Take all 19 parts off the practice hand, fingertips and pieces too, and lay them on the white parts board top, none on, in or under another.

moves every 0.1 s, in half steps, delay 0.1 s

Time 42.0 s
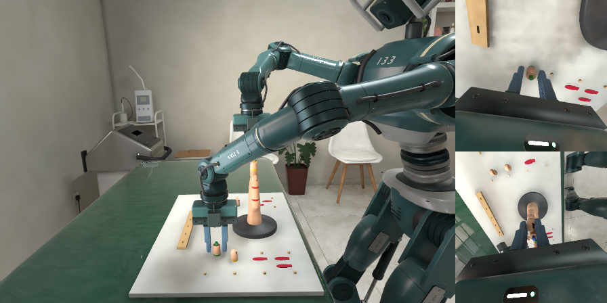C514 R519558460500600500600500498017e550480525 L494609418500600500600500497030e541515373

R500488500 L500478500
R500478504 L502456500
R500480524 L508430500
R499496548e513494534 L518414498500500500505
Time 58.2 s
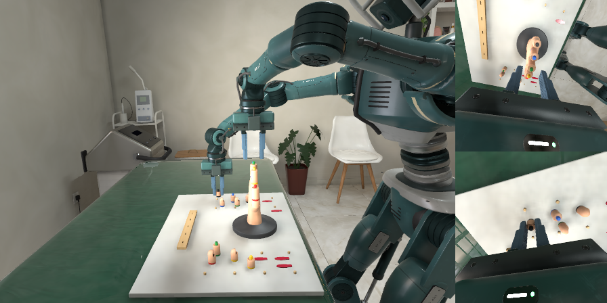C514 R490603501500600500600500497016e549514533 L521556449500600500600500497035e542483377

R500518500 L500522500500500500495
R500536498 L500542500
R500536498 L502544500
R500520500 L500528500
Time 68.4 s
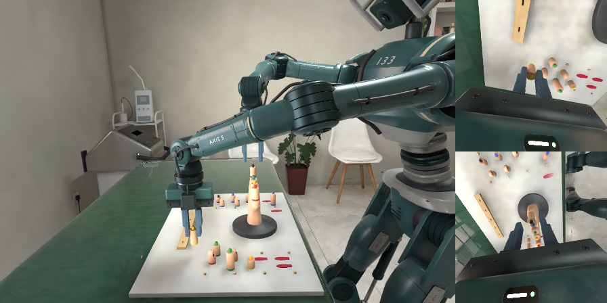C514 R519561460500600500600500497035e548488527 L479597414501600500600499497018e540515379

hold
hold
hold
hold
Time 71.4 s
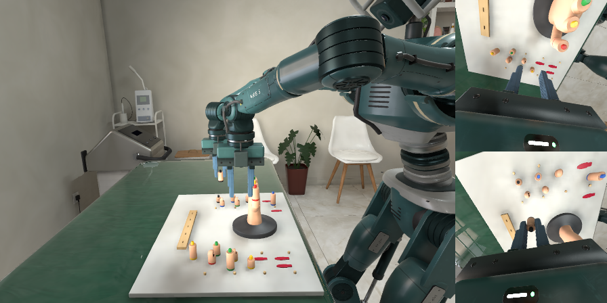C514 R492581484500600500600500497016e547502530 L512571421499600500600501497035e547493357

R451566541500500500500 L543486569
R459572533 L521494556
R472576521 L507498534
R486560512 L502500512
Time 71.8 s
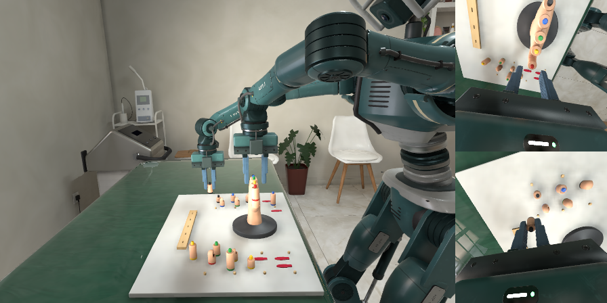C514 R483593491501600500600499497016e546512524 L520568433499600500600501497035e544490364

R494528504 L500500504
R498506500
hold
hold
R500518498 L500522500500500500495
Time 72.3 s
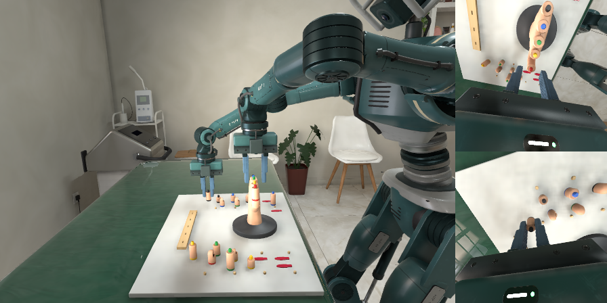C514 R481600493500600500600500497016e546518520 L520568435500600500600500497035e544490365

R500536500 L500542500
R500536500 L502544500
R500522500 L500528498e498508504
L500514500
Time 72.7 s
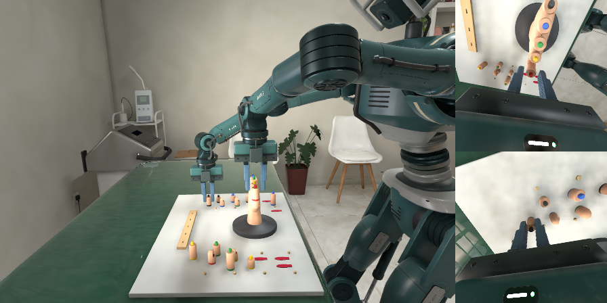C514 R482605493500600500600500497016e546522517 L521574435500600500600500497030e543494366

hold
hold
R502508500500500498514 L500500500500500500481
R502508500500500498512
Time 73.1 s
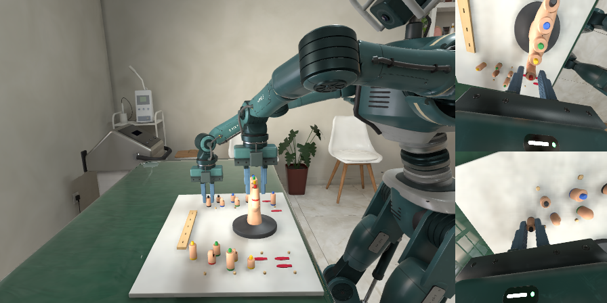C514 R481606493500600500600500497016e546522517 L521576435500600500600500497030e543494367

hold
hold
R500494500500500502506 L500498498
R500476500 L500488498
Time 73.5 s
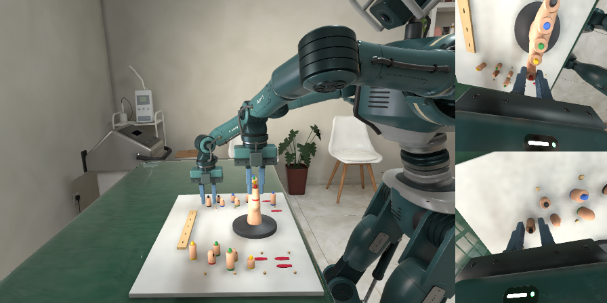C514 R481607493501600500600499497028e546523517 L521576435500600500600500497019e543494367

R500454500 L498476496
R500428504 L478474484
R500410508500500500535 L455484465
R500396516 L433500449
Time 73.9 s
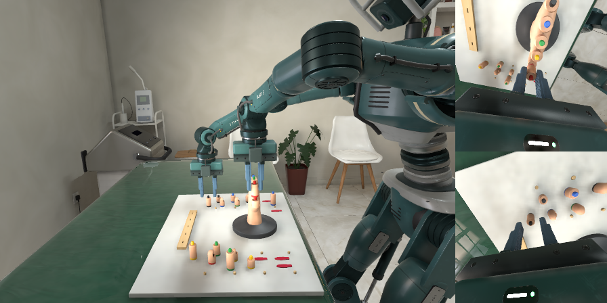C514 R482600493500600500600500497034e546517522 L520573434500600500600500497019e543493365

R500394522 L421516439e504516482
R500406524 L417530434e502522488
R502428524 L417536434e496528500
R502452520 L419544436
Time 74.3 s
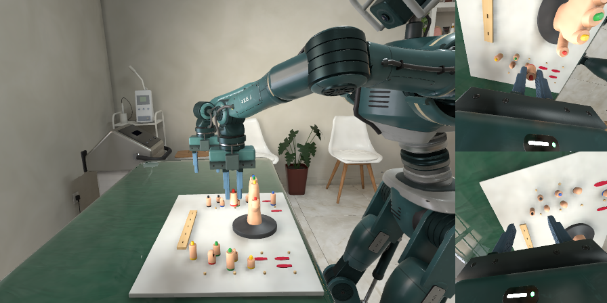C514 R481577497499600500600501497069e547504530 L503576421500600500600500497019e544496362

R500468516 L421550439
R500486508 L427562445
R500496502 L435570451
L453574465
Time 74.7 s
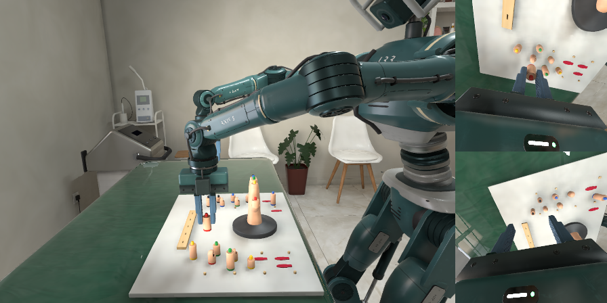C514 R482569500500600500600500497069e548500532 L489585410501600500600499497019e543505364

L470568479
R500500500 L486544492
hold
hold
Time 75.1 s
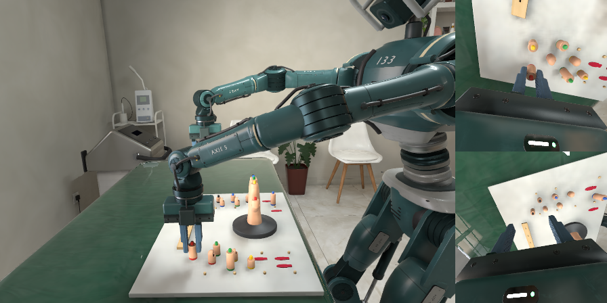C514 R482569500500600500600500497069e548500532 L480599403501600500600499497019e542516371

L500500500
hold
L500504500
L500518502
L500534502
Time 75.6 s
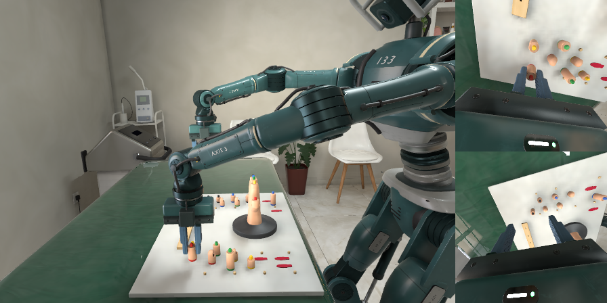C514 R482569500500600500600500497069e548500532 L480600403500600500600500497019e542516371

L500534500e500514516
L498520498500500502514
L498508500500500502512
L500504500500500500500
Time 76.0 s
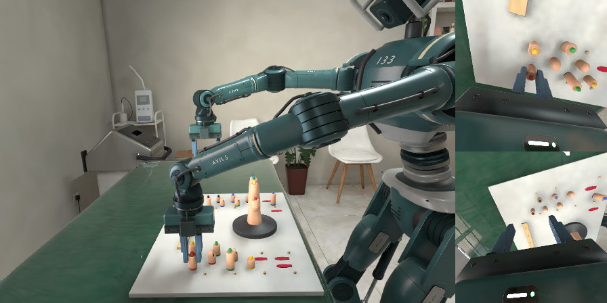C514 R482569500500600500600500497069e548500532 L480606403500600500600500497024e542519373

L500500500
L500496500500500500504
L500478500
L502456500
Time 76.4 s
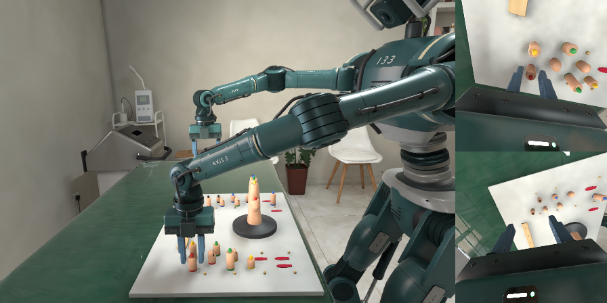C514 R482569500500600500600500497069e548500532 L480606403500600500600500497035e542519374

L502430498
L502410494500500498535
L500396486
L500394478e509438464
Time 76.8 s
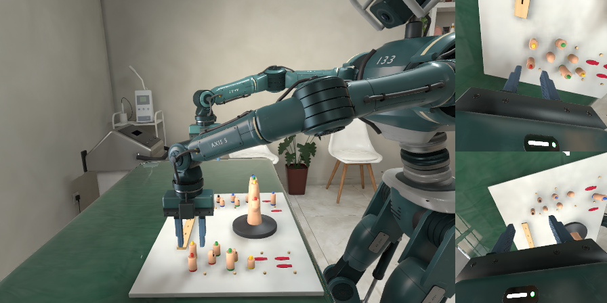C514 R482569500500600500600500497069e548500532 L480596403499600500600501497040e542511368

L502408474e513444468
L502428476e512456476
L500452482
L498468486
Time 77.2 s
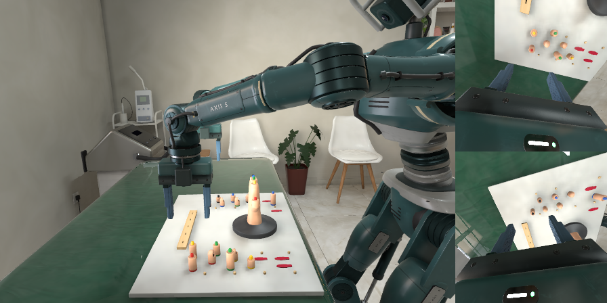C514 R482570500500600500600500497069e548501532 L480574398500600500600500497070e544500361

L500486492
hold
hold
hold
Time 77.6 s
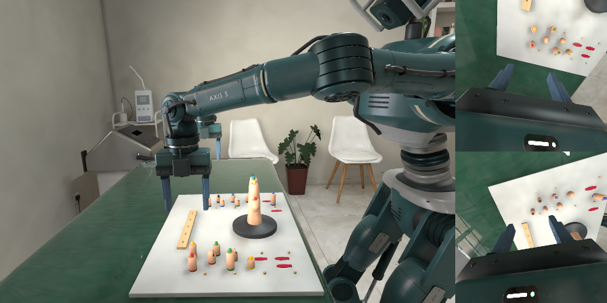C514 R482569500500600500600500497069e548500532 L480569396500600500600500497070e545498360

hold
hold
hold
hold
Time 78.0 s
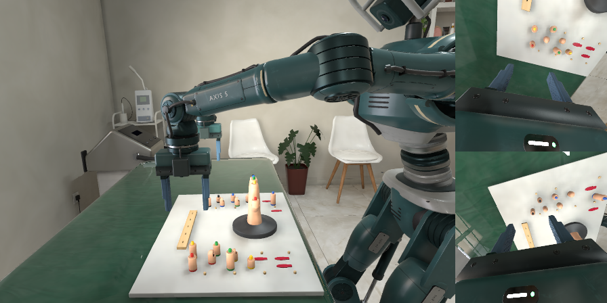C514 R482569500500600500600500497069e548500532 L479569396500600500600500497070e545498360

hold
hold
hold
hold
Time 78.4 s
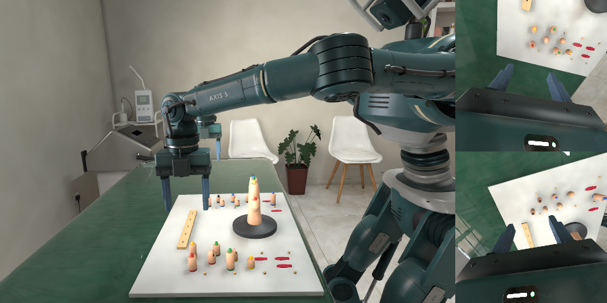C514 R482569500500600500600500497069e548500532 L479569396500600500600500497070e545498360

done
